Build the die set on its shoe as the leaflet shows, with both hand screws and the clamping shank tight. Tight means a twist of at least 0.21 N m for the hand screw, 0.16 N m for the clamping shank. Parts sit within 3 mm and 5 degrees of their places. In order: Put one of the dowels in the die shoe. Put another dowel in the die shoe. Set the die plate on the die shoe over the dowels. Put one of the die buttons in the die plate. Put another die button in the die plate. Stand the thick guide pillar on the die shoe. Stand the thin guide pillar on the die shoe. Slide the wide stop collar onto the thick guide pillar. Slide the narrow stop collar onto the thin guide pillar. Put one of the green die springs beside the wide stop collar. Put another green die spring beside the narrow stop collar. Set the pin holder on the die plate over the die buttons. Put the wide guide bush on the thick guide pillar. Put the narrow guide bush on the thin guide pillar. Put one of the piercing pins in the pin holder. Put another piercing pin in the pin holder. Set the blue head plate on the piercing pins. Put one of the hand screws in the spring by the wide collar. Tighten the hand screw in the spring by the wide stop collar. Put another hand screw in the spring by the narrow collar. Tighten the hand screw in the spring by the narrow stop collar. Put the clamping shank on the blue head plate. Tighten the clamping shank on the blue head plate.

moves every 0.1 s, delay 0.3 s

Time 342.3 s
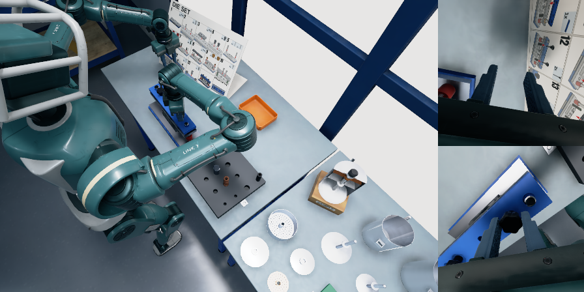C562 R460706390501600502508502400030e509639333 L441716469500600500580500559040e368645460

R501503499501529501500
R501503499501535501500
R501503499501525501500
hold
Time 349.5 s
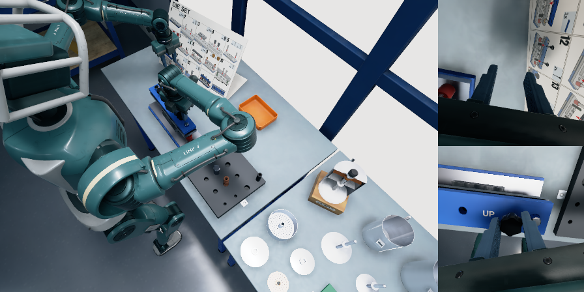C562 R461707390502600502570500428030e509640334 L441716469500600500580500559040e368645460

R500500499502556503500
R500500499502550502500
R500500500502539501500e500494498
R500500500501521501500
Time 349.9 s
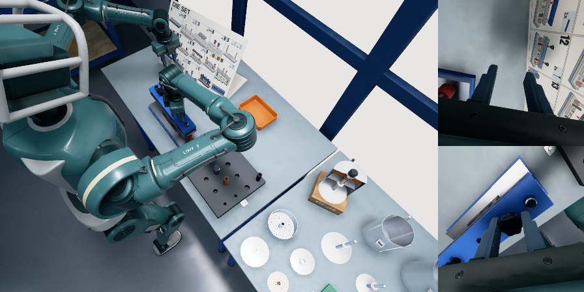C562 R461707390501600501502501400030e509640333 L441716469500600500580500559040e368645460

hold
hold
R500500500501500500513
hold
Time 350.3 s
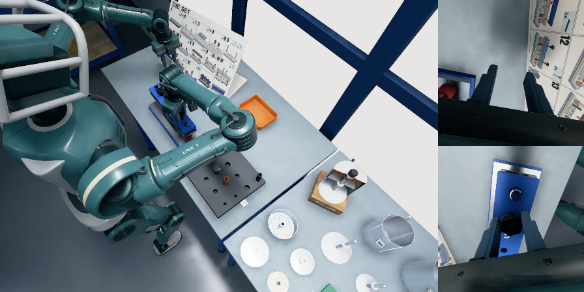C562 R461707390501600502448502414030e509638333 L441716469500600500580500559040e368645460

hold
hold
R500500500500499500500
R500498500500485500500
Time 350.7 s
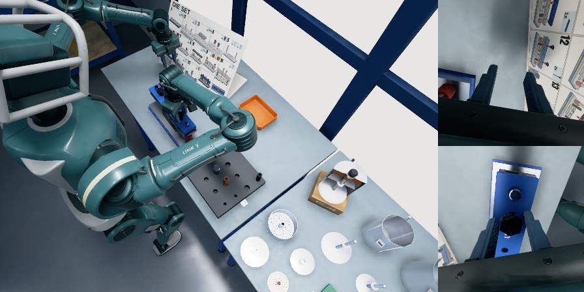C562 R461707390501600503448502415043e509638333 L441716469500600500580500559040e368645460

R500496500500468499500
R500497500500454498500
R500499500500447498500
R500500500500443498500
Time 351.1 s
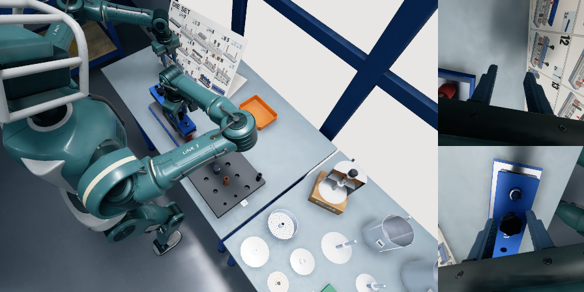C562 R461707390500600503462503408043e509639333 L441716469500600500580500559040e368645460

R500500500500442498500
R500500500500442498500
R500500500500442498500e500500500
R500500500500442498500
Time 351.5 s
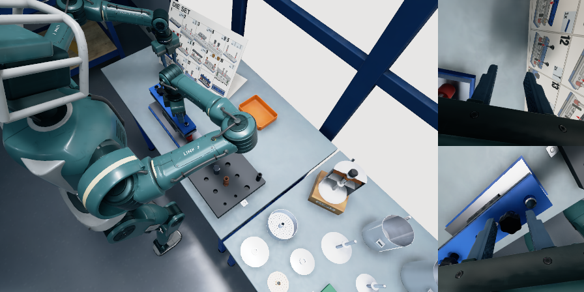C562 R461706390500600503538503407043e509641332 L441716469500600500580500559040e368645460

R500500500500441498500
R500500500500442498500
R500500501500442498500
R500500500500442498500
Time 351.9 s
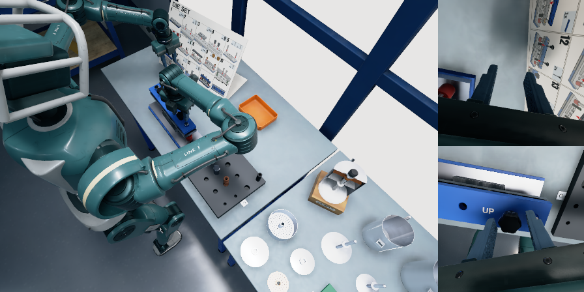C562 R461706390500600503591501459043e510641332 L441716469500600500580500559040e368645460

R500500500500442498500e500499500
R500500500500442498500
R500500500500442498500
R500500500500442498500
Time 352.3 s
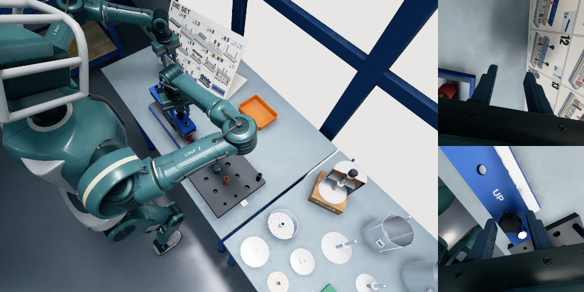C562 R461706390500600503591499542043e510643333 L441716469500600500580500559040e368645460

R500500500500442498500
R500500500500442498500
R500500500500442498500
R500500500500442498500e499499501
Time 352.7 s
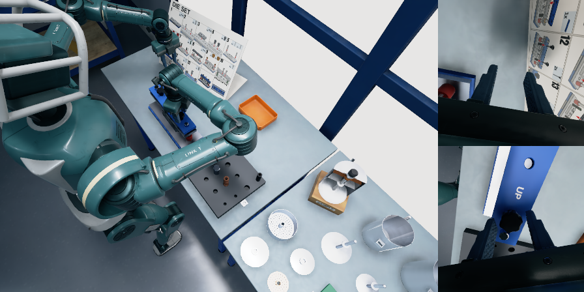C562 R461706390500600503517497599043e510644333 L441716469500600500580500559040e368645460

R500500500500442498500
R500500500500442498500
R500500500500442498500
R500500500500442498500
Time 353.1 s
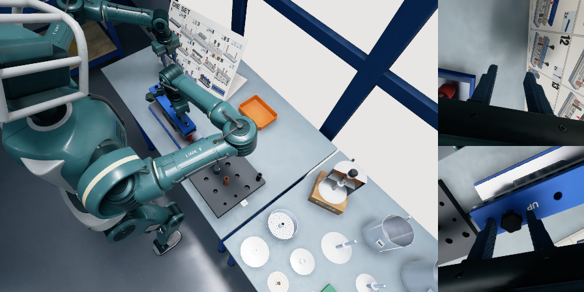C562 R461706390500600503436498577043e510644332 L441716469500600500580500559040e368645460

R500500500500442498500
R500500500500447498500e499498501
R500500500500454498460
R500500500500470498460
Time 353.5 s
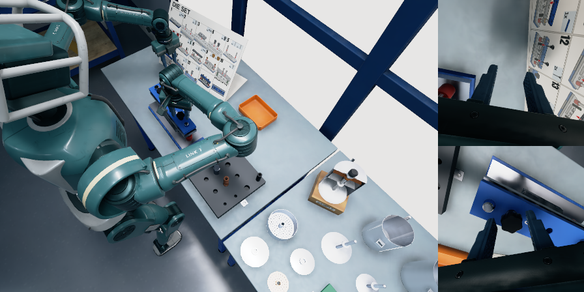C562 R461706390500600503400500502043e510646332 L441716469500600500580500559040e368645460

R500500500500488499460
hold
R501500500500502500500
R501500500500515500500
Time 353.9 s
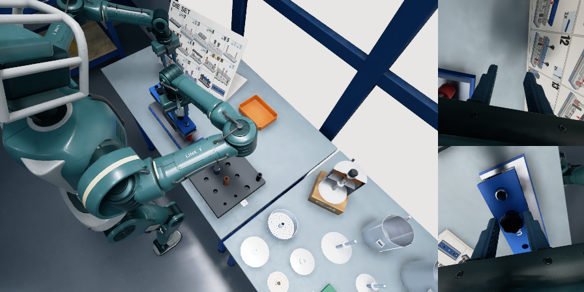C562 R460706390500600503414502450032e510645332 L441716469500600500580500559040e368645460

R501500500500532501500
R501500500500546502500
R501500500500554503500
R501500500501558503500
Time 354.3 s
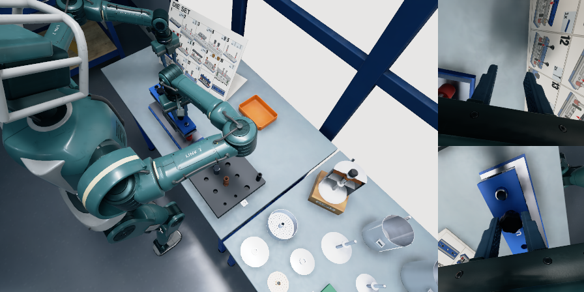C562 R460706390500600503410502455031e510645333 L441716469500600500580500559040e368645460

R501500500501559504500e501496497
R501500500501559504500
R501500500501559504500
R501500500501559504500
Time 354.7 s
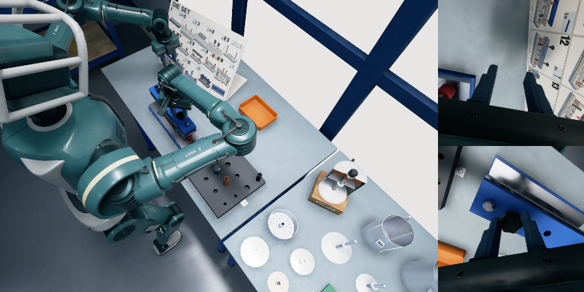C562 R460706390502600503404501528031e510645333 L441716469500600500580500559040e368645460

R501500500502559503500
R501500500502559503500
R502500500502559503500
R502500500502560502500e501497497
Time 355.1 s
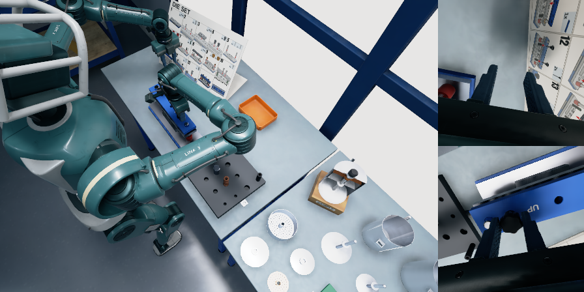C562 R460706390501600501468499595031e509644334 L441716469500600500580500559040e368645460

R502500500502560502500
R502500499502559502500
R501500499501559502500
R501500499500559502500e499495500
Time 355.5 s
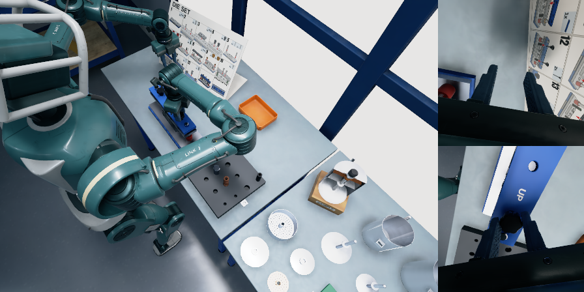C562 R460706390500600501542499591031e509643333 L441716469500600500580500559040e368645460

R501500499500559502500
R501500499500559503500
R501500499500559504500
R501500499500559504500
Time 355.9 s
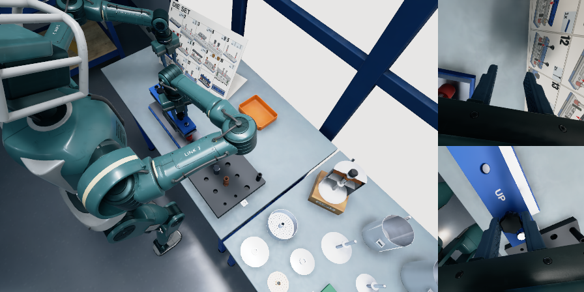C562 R460706390501600503596498528031e509642333 L441716469500600500580500559040e368645460

R501500499501560504500
R501500499501559504500e500496498
R501500499501559504500
R500500499502559503500
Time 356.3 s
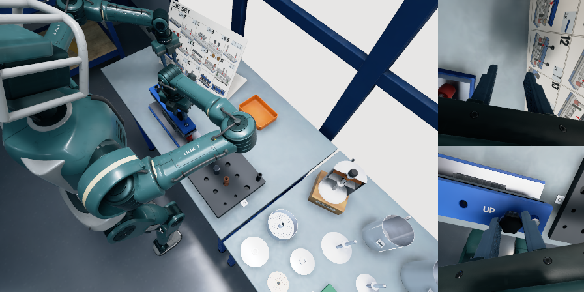C562 R460706390502600503584500446031e509641333 L441716469500600500580500559040e368645460

R500500500502558503500
R500500500502554503500
R501500500502547502500
R501500500502530501500
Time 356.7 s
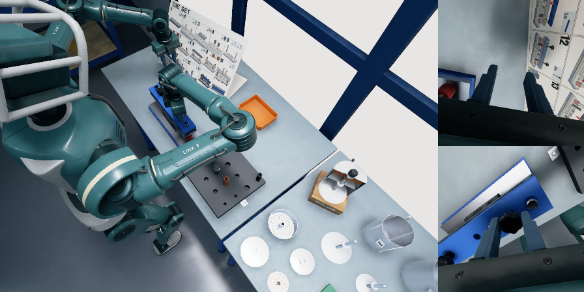C562 R461706390501600501513501401031e509640334 L441716469500600500580500559040e368645460

hold
R501500500501503500500
hold
hold
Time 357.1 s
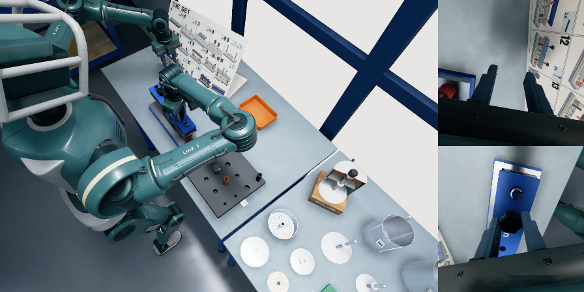C562 R461706390500600502448502414031e509639333 L441716469500600500580500559040e368645460

R501500500501499500512
hold
hold
hold
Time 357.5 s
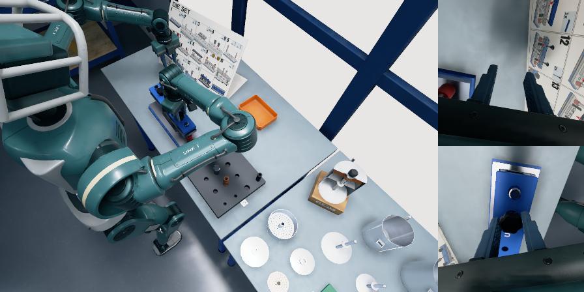C562 R461706390500600502447502415031e509640333 L441716469500600500580500559040e368645460

R499499500500499500500
R499499500500485499500
R500498500500468498500
R500499500500454498500e499499501
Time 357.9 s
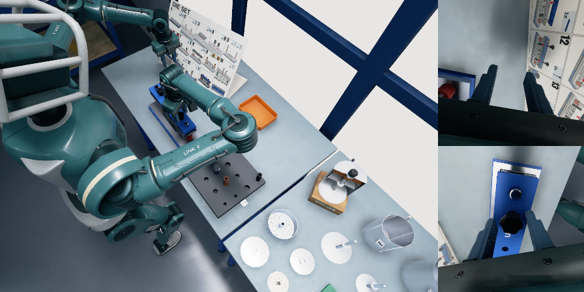C562 R461706390500600503448502415043e509640332 L441716469500600500580500559040e368645460

R500500500500446498500
R500500500500443498500
R500500500500442498500
R500500500500442498500
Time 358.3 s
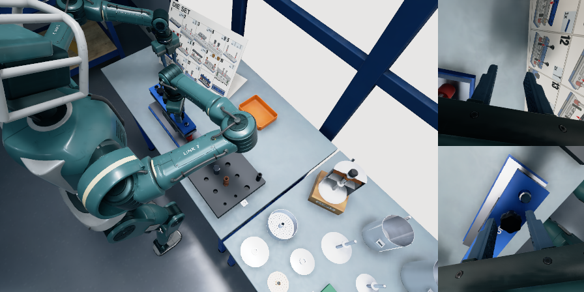C562 R461706390501600503497503400043e509639333 L441716469500600500580500559040e368645460

R500500500500442498500
R500500500500442498500e500500500
R500500500500442498500
R500500500500442498500
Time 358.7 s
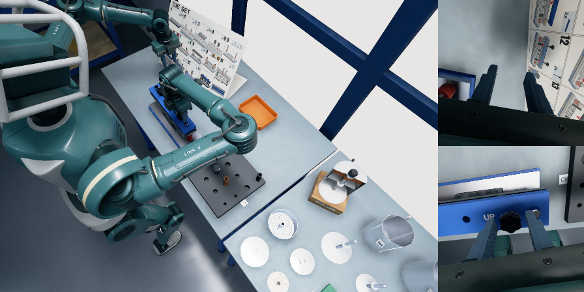C562 R461706390500600503574502432043e510641333 L441716469500600500580500559040e368645460

R500500500500442498500
R500500500500442498500
R500500500500442498500
R500500500500442497500
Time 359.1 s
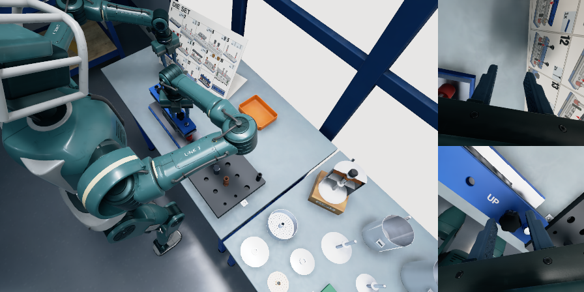C562 R461706390500600503599500512043e510642332 L441716469500600500580500559040e368645460

R500500500500442497500e500499500
R500500500500442498500
R500500500500442498500
R500500500500442498500
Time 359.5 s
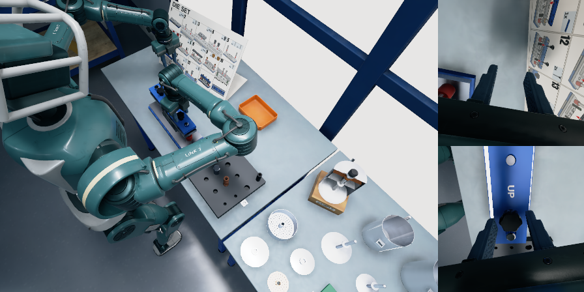C562 R461706390501600503556497583043e510644332 L441716469500600500580500559040e368645460

R500500500500442498500
R500500501500442498500e500499500
R500500500500442498500
R500500500500442498500
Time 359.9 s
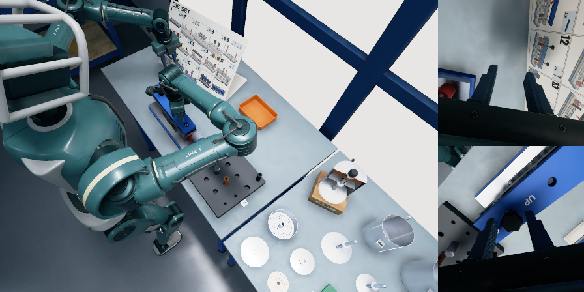C562 R461706390500600503474497596043e510644332 L441716469500600500580500559040e368645460

R500500500500442497500
R500500500500442497500
R500500500499442498500
R500500500499447498500
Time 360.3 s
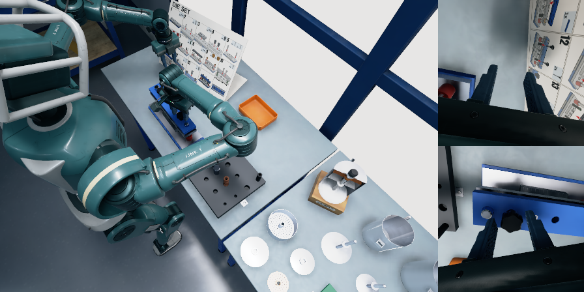C562 R461706390500600503410499543043e510645332 L441716469500600500580500559040e368645460

R500500500500454498460e500498500
R500500500500470499460
R500500500500488499463
hold
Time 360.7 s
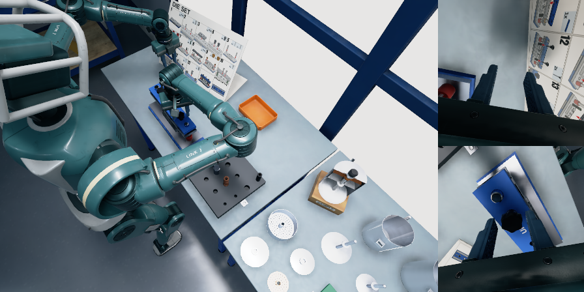C562 R461706390500600503407501464042e510646333 L441716469500600500580500559040e368645460

R501500500500501500500
R501500500500514500500
R501500500500532501500
R501500500500546502500
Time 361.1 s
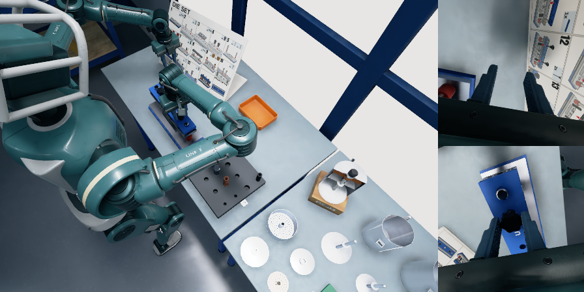C562 R460706390500600503415501448030e510645333 L441716469500600500580500559040e368645460

R501500500500554502500
R501500500500558503500
R501500500500559503500e500496499
R501500500500559503500
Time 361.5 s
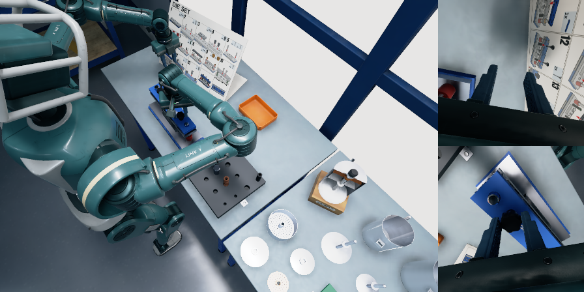C562 R460706390501600503400501495030e510645333 L441716469500600500580500559040e368645460

R501500500501559503500
R501500500502559504500
R501500500502559504500
R501500500502559504500
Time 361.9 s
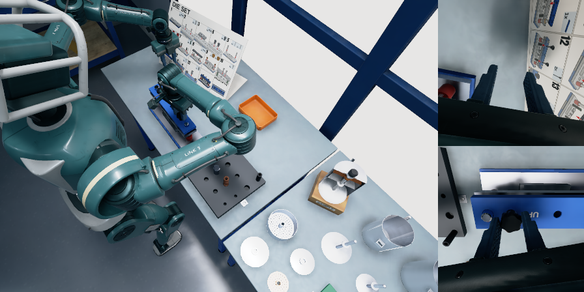C562 R460706390502600502439500579030e509644334 L441716469500600500580500559040e368645460

R501500500502559503500e501498497
R501500500502559502500
R501500500502560502500
R501500500502559501500
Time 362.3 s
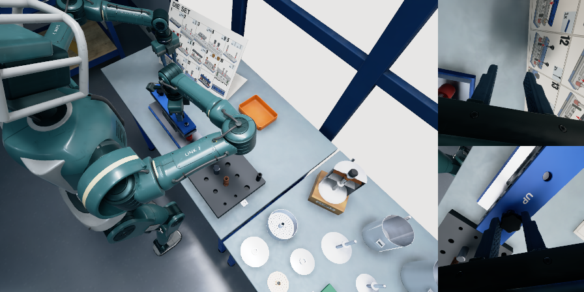C562 R460706390500600501520499598030e510644333 L441716469500600500580500559040e368645460

R501500500501558501500e500496499
R501500500501559502500
R501500500501559502500
R501500500500558502500
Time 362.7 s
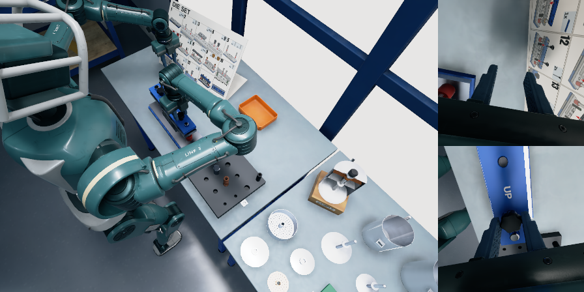C562 R460706390500600502582499557030e510643333 L441716469500600500580500559040e368645460

R501500500500558503500
R501500500500558503500e500496499
R501500500500559503500
R501500500501559504500
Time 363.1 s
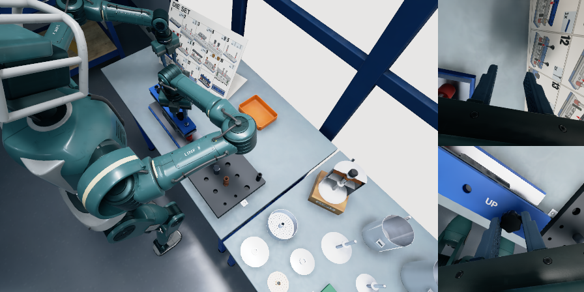C562 R460706390501600503597499476030e509642333 L441716469500600500580500559040e368645460

R501500500502559504500
R501500500502559504500
R501500500502558503500e501495496
R501500500502554502500
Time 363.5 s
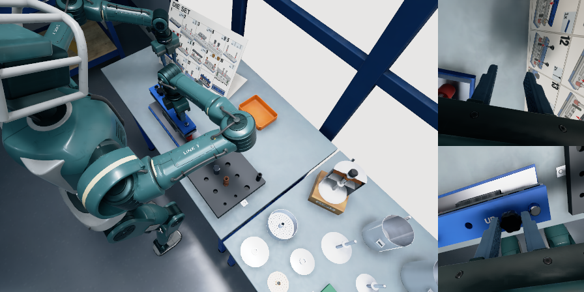C562 R460706390502600502545501411030e509641334 L441716469500600500580500559040e368645460

R501500500502547502500
R501500500502530501500
R501500500502512500500
hold
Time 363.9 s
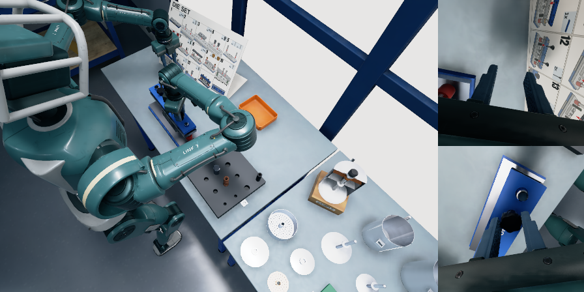C562 R460706390501600501466501406030e509639333 L441716469500600500580500559040e368645460

hold
R501500500501500500513
hold
hold
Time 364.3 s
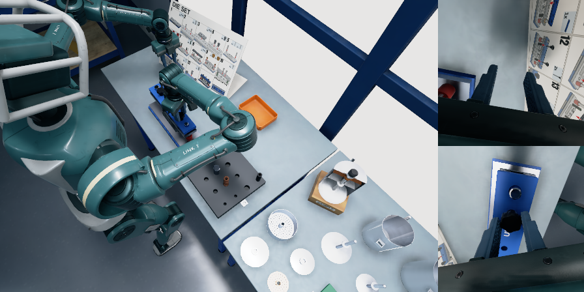C562 R460706390500600502449501414030e509639333 L441716469500600500580500559040e368645460

R499500500
R499500500501499499500
R500500500501485499500
R500500500500467499500
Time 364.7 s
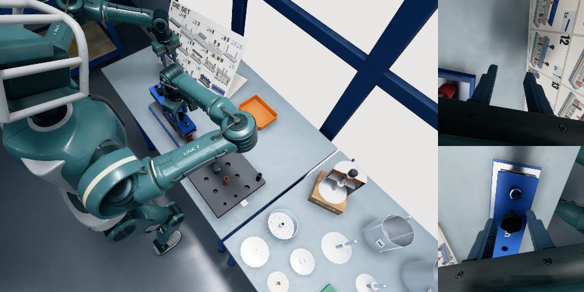C562 R461706390500600502449502414043e509639333 L441716469500600500580500559040e368645460

R500500500500454498500
R500500501500446498500
R500500500500442498500
R500500500500441498500e500500500
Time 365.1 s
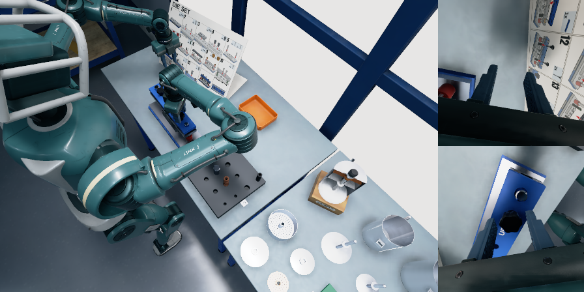C562 R461706390500600503478503402043e509640332 L441716469500600500580500559040e368645460

R500500500500441498500
R500500500500441497500
R500500500500441497500
R500500500500441498500
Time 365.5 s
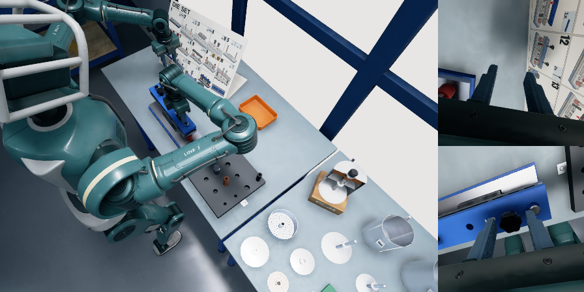C562 R461706390500600503559502420043e509641332 L441716469500600500580500559040e368645460

R500500500500442498500
R500500500500441498500
R500500500500441498500e500500500
R500500500500442498500
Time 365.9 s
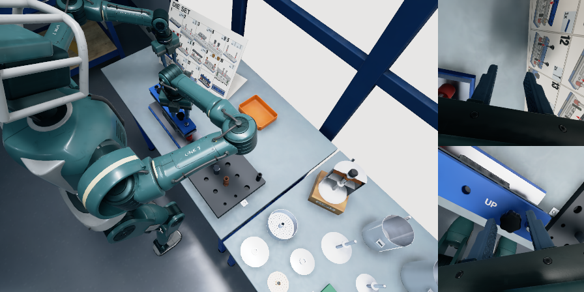C562 R461706390500600503600500493043e510642333 L441716469500600500580500559040e368645460

R500500500500442498500
R500500500500441498500
R501500500500441498500
R500500500500441497500
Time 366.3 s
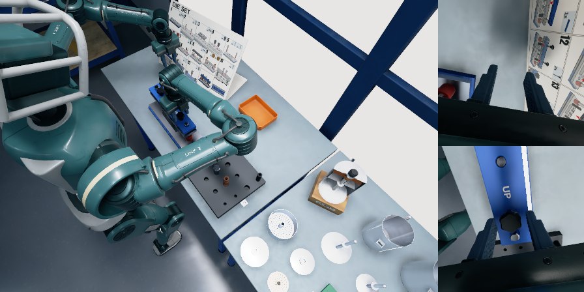C562 R460706390500600503561498579043e510643333 L441716469500600500580500559040e368645460

R500500500500442497500e500499500
R499500500500442498500
R500500500500441498500
R500500500500441498500
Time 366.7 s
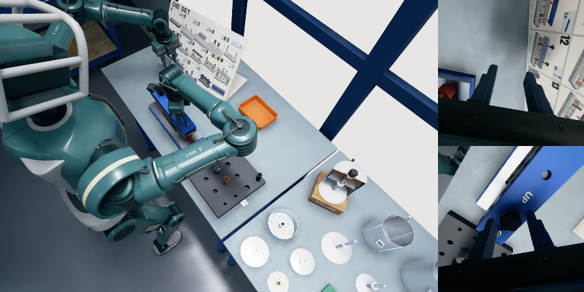C562 R461706390501600503489497599043e510644332 L441716469500600500580500559040e368645460

R500500500499442498500
R500500500499442498500e499500502
R500500500500446498500
R500500500500453498460
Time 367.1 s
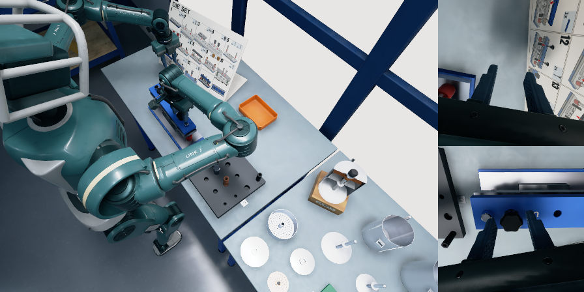C562 R461706390500600503417498556043e510645332 L441716469500600500580500559040e368645460

R500500500500470499460
R500500500500488499460
hold
hold
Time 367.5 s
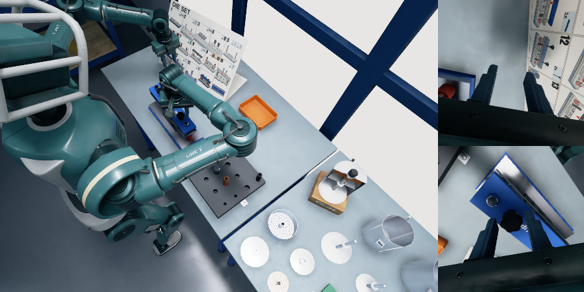C562 R461706390500600503401501486035e510645333 L441716469500600500580500559040e368645460

R501500500500515500500
R501500500500533501500
R501500500500547501500e499496501
R501500500500555502500
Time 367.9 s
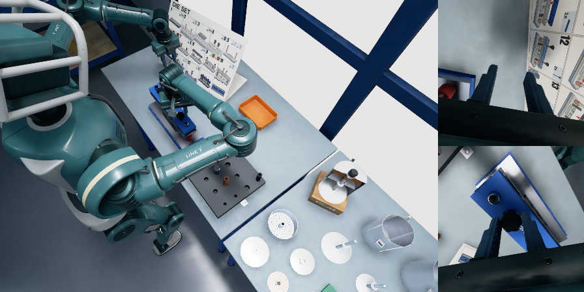C562 R460706390500600503401500483030e510646333 L441716469500600500580500559040e368645460

R501500500501559503500
R501500500501560504500
R500500500501560504500
R501500500502560503500e501497497
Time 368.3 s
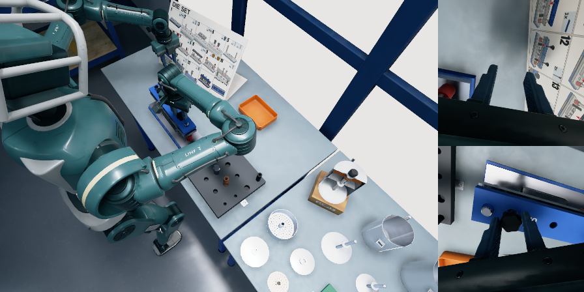C562 R460706390502600502414500551030e510644333 L441716469500600500580500559040e368645460

R501500500502560503500
R501500500502560503500
R501500500502560503500
R501500500502560502500
